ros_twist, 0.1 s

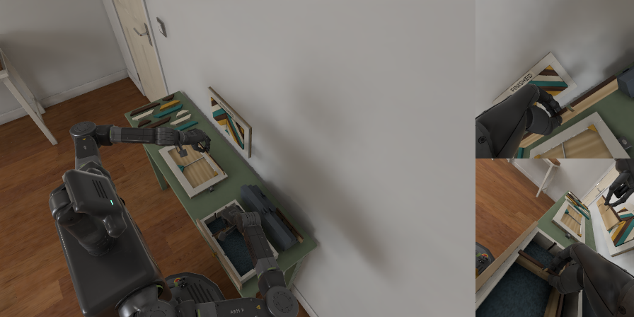R 381 54 53, -1 3 -100, 0 100 3, 3, tips 15 38 124, 24 56 125, 6 56 125, -10 41 60, -22 41 55. L 454 361 201, 25 0 -97, -97 -1 -25, 3, tips 16 -38 124, 23 -56 126, 6 -56 125, -9 -41 60, -21 -40 55. Base. Camera 123 -425 1185, 34 52 -78, 83 -56 -2

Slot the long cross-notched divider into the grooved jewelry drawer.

right_twist: {linear: {x: 0.004, y: 0.000, z: 0.016}, angular: {x: 0.00, y: 0.00, z: 0.00}}
right_gripper: {position: 0.005}
right_thumb: {thumb_x: -0.004, thumb_y: -0.012, thumb_z: 0.000}
right_index: {index_x: -0.003, index_y: 0.012, index_z: -0.001}
right_middle: {middle_x: 0.000, middle_y: 0.016, middle_z: 0.000}
right_ring: {ring_x: 0.000, ring_y: 0.000, ring_z: 0.000}
right_little: {little_x: 0.000, little_y: 0.000, little_z: 0.000}
left_twist: {linear: {x: 0.000, y: 0.000, z: 0.000}, angular: {x: 0.00, y: 0.00, z: 0.00}}
left_gripper: {position: 0.000}
left_thumb: {thumb_x: 0.000, thumb_y: 0.000, thumb_z: 0.000}
left_index: {index_x: 0.000, index_y: 0.000, index_z: 0.000}
left_middle: {middle_x: 0.000, middle_y: 0.000, middle_z: 0.000}
left_ring: {ring_x: 0.000, ring_y: 0.000, ring_z: 0.000}
left_little: {little_x: 0.000, little_y: 0.000, little_z: 0.000}
cmd_vel: {linear: {x: 0.000, y: 0.000}, angular: {z: 0.00}}
